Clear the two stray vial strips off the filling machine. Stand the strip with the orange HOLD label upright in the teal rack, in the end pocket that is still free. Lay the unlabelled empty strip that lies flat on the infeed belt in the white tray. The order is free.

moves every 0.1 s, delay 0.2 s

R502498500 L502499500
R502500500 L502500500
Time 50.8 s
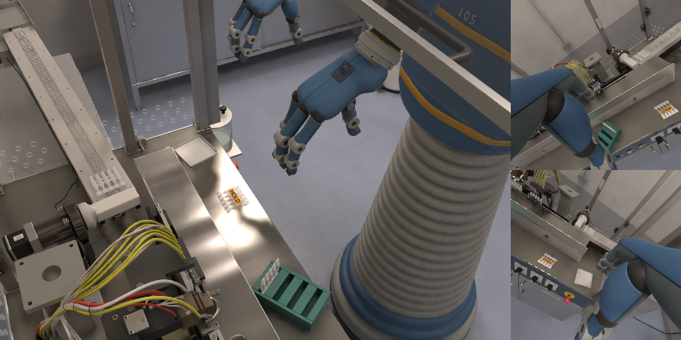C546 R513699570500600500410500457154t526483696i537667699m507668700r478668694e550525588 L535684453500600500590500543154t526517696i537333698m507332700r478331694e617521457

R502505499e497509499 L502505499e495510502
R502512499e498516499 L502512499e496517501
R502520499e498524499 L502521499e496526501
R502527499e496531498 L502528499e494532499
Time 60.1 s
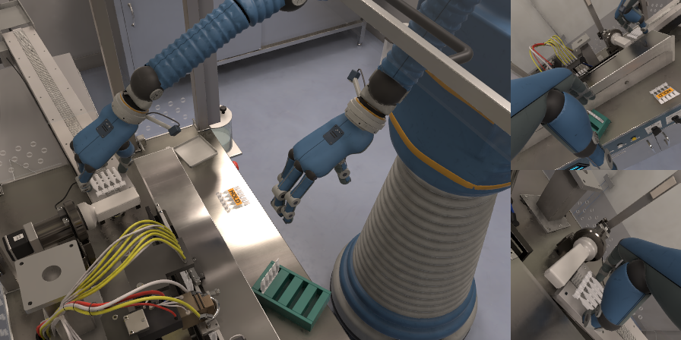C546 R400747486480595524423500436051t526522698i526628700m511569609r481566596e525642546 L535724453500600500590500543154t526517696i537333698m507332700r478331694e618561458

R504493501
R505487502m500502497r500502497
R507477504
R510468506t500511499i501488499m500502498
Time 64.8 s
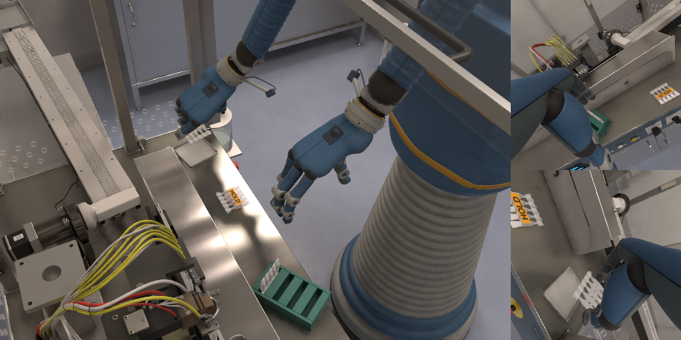C546 R454759549465586538431503428049t527524698i526625699m511572601r481569590e544601535 L534724453500600500590500543154t526517696i537333698m507332700r478331694e617561458

Re491512503
hold
R501499499t500511499
hold
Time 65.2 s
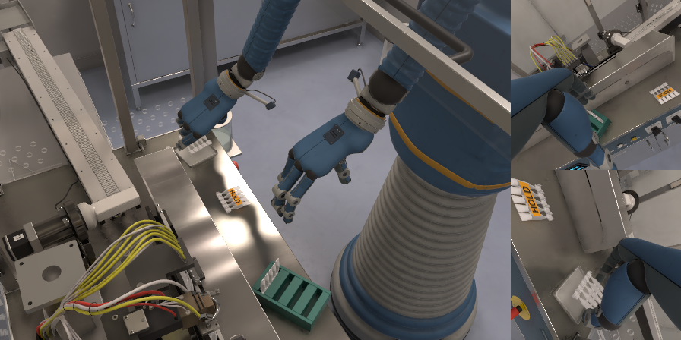C546 R454767548464585539431504428049t527524698i526625699m511572601r481569590e541608536 L535724453500600500590500543154t526517696i537333698m507332700r478331694e618561458

hold
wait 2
R500498499
hold
hold
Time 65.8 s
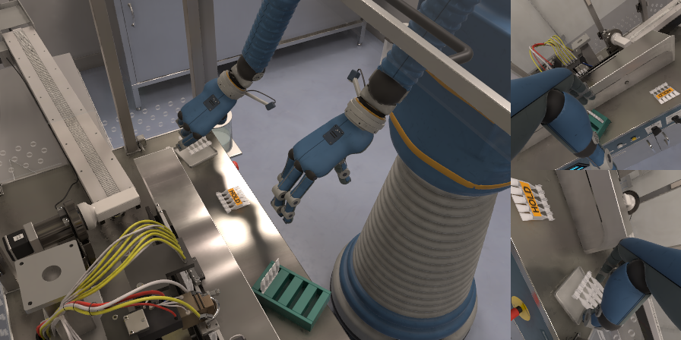C546 R454767548464585538431504428049t526524698i526625699m511572601r481569590e540608536 L535724453500600500590500543154t526517696i537333698m507332700r478331694e617561458

hold
hold
R501503500
R501508499
R500515499
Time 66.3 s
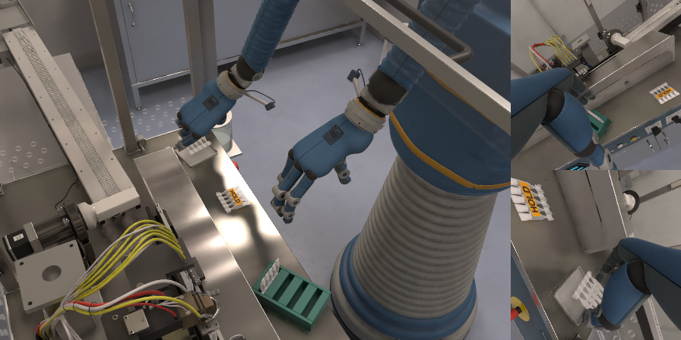C546 R453767548464585538431504428049t526524698i526625699m511572601r481569590e540608536 L535724453500600500590500543154t526517696i537333698m507332700r478331694e617561458

R500518499
R500517500
R500512500500500501500
hold
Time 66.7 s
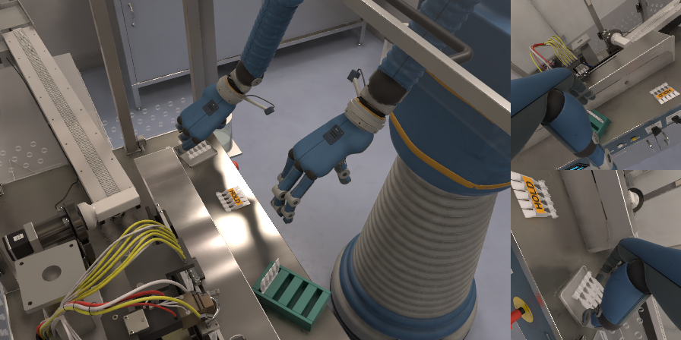C546 R453773548464585539431504428049t526524698i526625699m511572601r481569590e539612535 L535724453500600500590500543154t526517696i537333698m507332700r478331694e617561458

hold
hold
hold
hold
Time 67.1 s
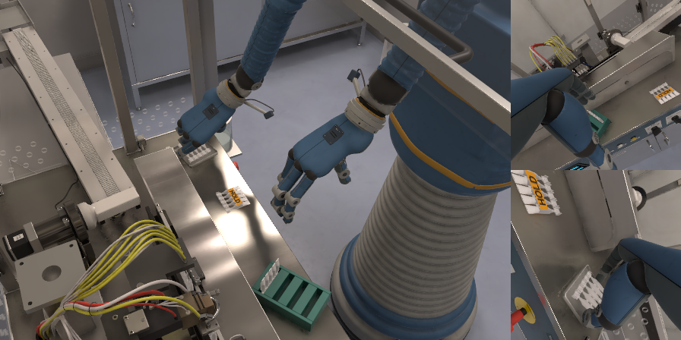C546 R453775548464585539431503428049t526524698i526625699m511572601r481569590e538615535 L535724453500600500590500543154t526517696i537333698m507332700r478331694e617561458

R501499499t500506500i501494500
R502500499t501500500i500499500
R502499499t500499500i500501500
R502497499t500497500i500503500
R502494499t500497500i500504500
R502489499t500494500i500506500m500499505r500498504
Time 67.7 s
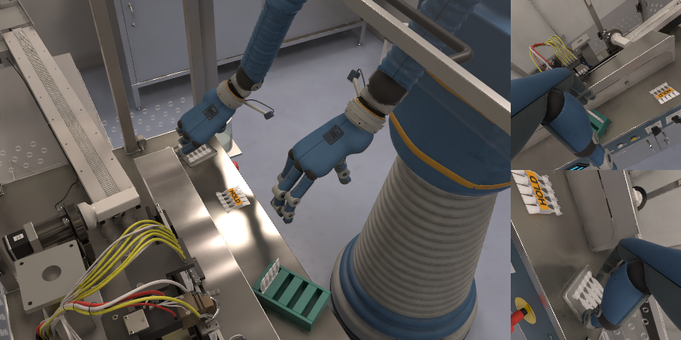C546 R453776548464585539431503428051t527522698i526626700m511572601r481569590e538616534 L535724453500600500590500543154t526517696i537333698m507332700r478331694e617561458

R502480499t500496500i500504500m500499509r500497509
R502470499m500500509r500496510
R503456499m500500510r500499509
R505446499m500499508r500500507
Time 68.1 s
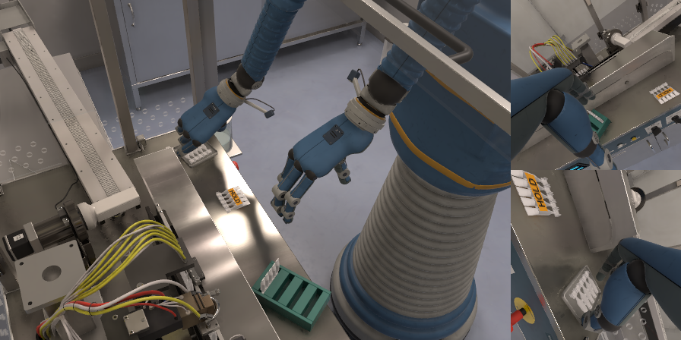C546 R453773548464585539431503428059t526517698i526632700m511571606r481566595e539614534 L535724453500600500590500543154t526517696i537333698m507332700r478331694e617561458

R509439500498500497500m500499507r500500505
R512436500496501495500
R513437500492501491500
R513439500489501488500
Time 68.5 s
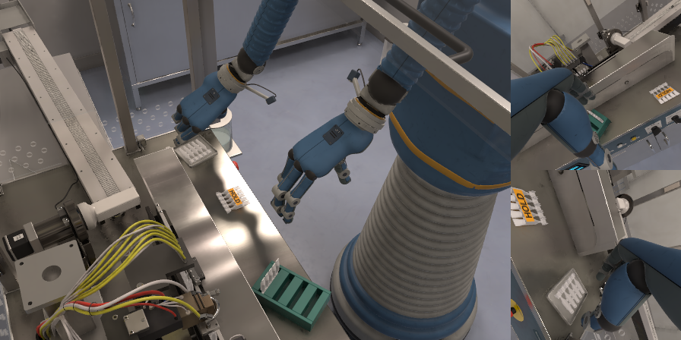C546 R454759547463585538431503427059t526516698i526632700m511570617r481565605e544600537 L535724453500600500590500543154t526517696i537333698m507332700r478331694e617561458

R511446499487500486500
R508453499486500486500t500501500
R506465499488500489500
R505474499491500492500
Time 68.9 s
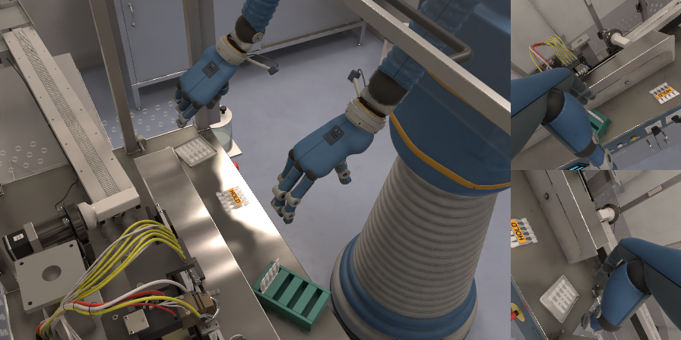C546 R458740547472591530431503428059t526516698i526632700m511570619r481564606e546579558 L535724453500600500590500543154t526517696i537333698m507332700r478331694e617561458

R504484498494500495500
hold
hold
L502499499
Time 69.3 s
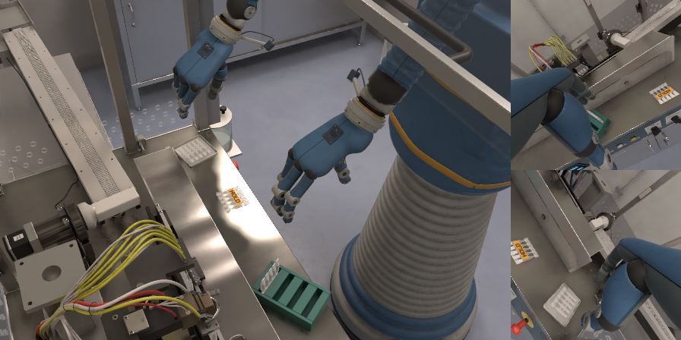C546 R460731546481596520431502427058t526517698i526632700m511570619r481564606e544572581 L535724453500600500590500543154t526517696i537333698m507332700r478331694e617561458

hold
hold
hold
hold
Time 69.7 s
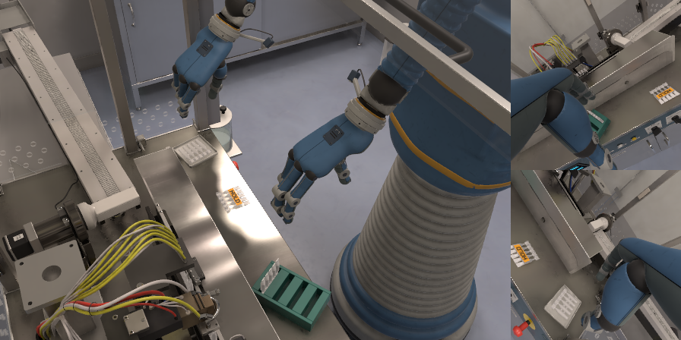C546 R460731546483597519431502427058t526517698i526632700m511570619r481564606e544571584 L535724453500600500590500543154t526517696i537333698m507332700r478331694e617561457

R502498500
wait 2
Li499500500m500502500
Li497500500m500523499r500513502
Li493500499m500564480r500559493
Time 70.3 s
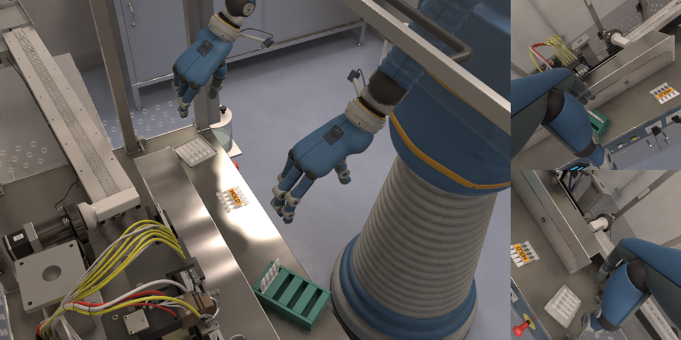C546 R460731546483597519431502427058t526517698i526632700m511570619r481564606e544571584 L535724453500600500590500543154t526517696i537333698m507332700r478331694e617561458

R502498499 Li492500499m502584444r502597452
Li493500499m504564428r503579421
Li497500500m503527448r503535433
Lr502504465
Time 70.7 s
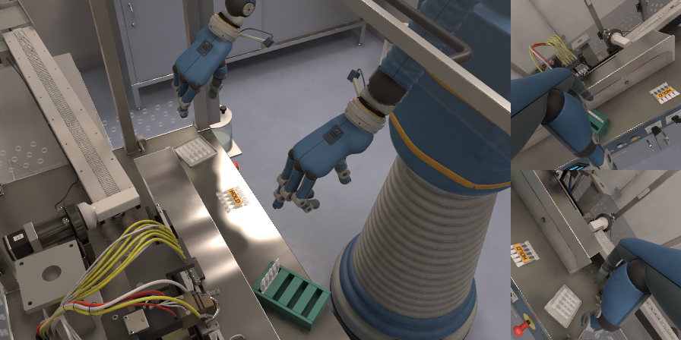C546 R460731546483597519431502427058t526517698i526632700m511570619r481564606e544571584 L535724453500600500590500543117t526518696i529333698m509416657r479420662e617561458

Lm500501493r501500487
Lr500500494
L501499501500501501500t500495501i500504501
L499499503498503501500
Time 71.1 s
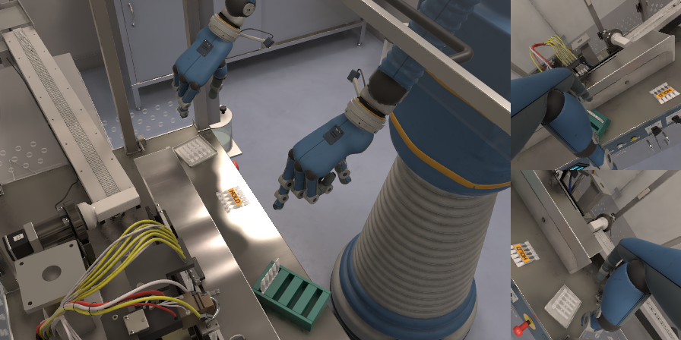C546 R460731546483597519431502427058t526517698i526632700m511570619r481564606e544571584 L535724453500600500590500543111t526518696i527333698m511430620r482436608e617561458

L497500506496506502500t500488501i500511501
L493501510493509502500t500486501i499516501
L489503515491513503500t500489500i500514500
L485505520489517504500t500492500i500513500
